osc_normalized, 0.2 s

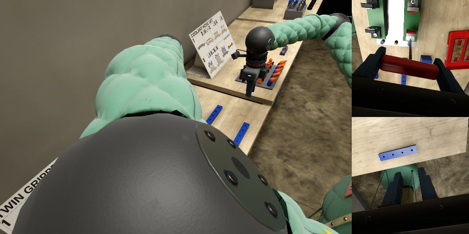R 524 -270 219, -1 1 -100, -1 -100 -1, 28. L 699 6 281, 1 -1 -100, 99 -16 1, 83. Base. Camera 376 408 738, 45 -56 -70, -83 -54 -11

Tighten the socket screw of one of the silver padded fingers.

[-0.002, -0.001, 0.001, 0.000, 0.000, 0.000, 0.49, -0.004, -0.005, -0.006, 0.000, 0.003, 0.014, -0.09, 0.000, 0.000, 0.000]
